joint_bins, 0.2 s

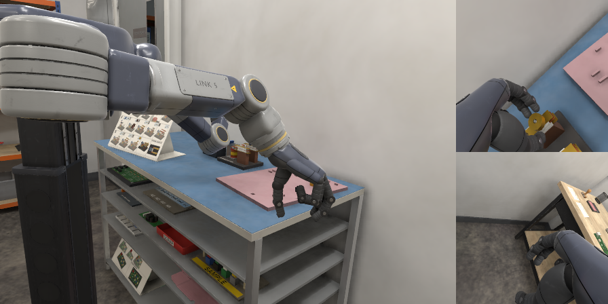R joints 65 97 -94 113 64 -60 58, 492 -240 175, 1 0 -100, 100 0 1, 49, tips 15 14 125, 24 79 126, 6 78 125, -10 40 66, -21 40 60. L joints 30 53 42 73 -11 -84 -39, 458 625 113, 1 0 -100, -85 -52 -1, 30, tips 15 -25 124, 24 -70 126, 6 -69 125, -10 -42 57, -22 -41 52. Torso joints 619. Base. Camera 366 -797 428, -2 97 -25, 100 3 4

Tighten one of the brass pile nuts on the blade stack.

128 128 128 128 128 128 128 131 128 128 128 128 128 128 128 128 128 128 128 128 128 128 128 104 123 125 136 69 148 227 89 128 128 128 128 128 128 128 128 128 128 129 131 129 129 131 128 128 128 128
